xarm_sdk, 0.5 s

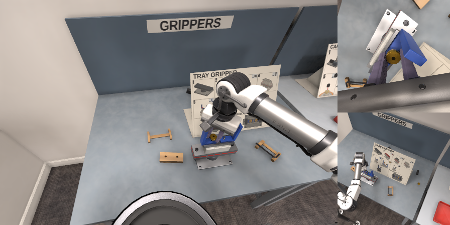R 551 -191 155, 0 0 -100, 63 78 0, 25. Base. Camera 249 -5 625, 67 -5 -74, -7 -100 0
arm.set_servo_cartesian([551.0, -191.0, 154.8, 179.9, -0.2, 141.3])
arm.set_gripper_position(191)
base.move(0.0, 0.0, 0.0)

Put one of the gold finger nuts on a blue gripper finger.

arm.set_servo_cartesian([550.6, -189.7, 150.7, 179.9, -0.2, 141.3])
arm.set_gripper_position(0)
base.move(0.0, 0.1, 0.0)
